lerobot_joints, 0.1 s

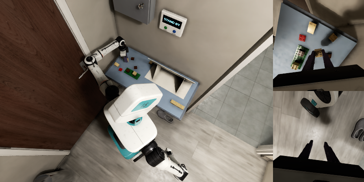R joints 25 42 -107 66 -146 24 -49, 190 -340 440, 0 0 -100, 87 50 0, 50. L joints 76 94 -79 87 95 -83 -40, 372 587 939, 10 -6 -99, 55 83 0, 31. Torso joints 379. Base. Camera -14 -182 2128, 21 34 -92, 82 -57 -2
{"right_j1.pos": 24.6, "right_j2.pos": 42.3, "right_j3.pos": -106.7, "right_j4.pos": 66.3, "right_j5.pos": -145.9, "right_j6.pos": 23.7, "right_j7.pos": -49.1, "right_grip.pos": 39, "left_j1.pos": 76.4, "left_j2.pos": 93.7, "left_j3.pos": -78.6, "left_j4.pos": 87.4, "left_j5.pos": 95.2, "left_j6.pos": -82.7, "left_j7.pos": -40.1, "left_grip.pos": 24, "t1.pos": 378.6, "forward.pos": 0.0, "left.pos": 0.0, "turn_left.pos": 0.0}

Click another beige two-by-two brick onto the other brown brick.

{"right_j1.pos": 24.8, "right_j2.pos": 43.0, "right_j3.pos": -106.5, "right_j4.pos": 67.7, "right_j5.pos": -146.4, "right_j6.pos": 24.3, "right_j7.pos": -48.8, "right_grip.pos": 39, "left_j1.pos": 76.2, "left_j2.pos": 95.4, "left_j3.pos": -77.9, "left_j4.pos": 90.9, "left_j5.pos": 96.6, "left_j6.pos": -83.6, "left_j7.pos": -46.3, "left_grip.pos": 0, "t1.pos": 374.9, "forward.pos": 0.0, "left.pos": 0.0, "turn_left.pos": 0.0}
